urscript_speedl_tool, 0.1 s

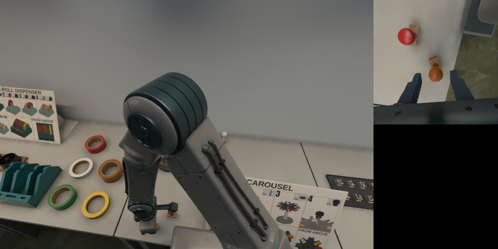R -128 736 209, 0 100 0, 13 0 -99, 50. Base. Camera 814, 0 71 70, 100 0 0

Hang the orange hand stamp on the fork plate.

speedl(in_tool([-0.008, -0.007, 0.017, 0.00, 0.00, 0.00]), a=5)
rq_move(140)
set_base([0.000, 0.000, 0.00])
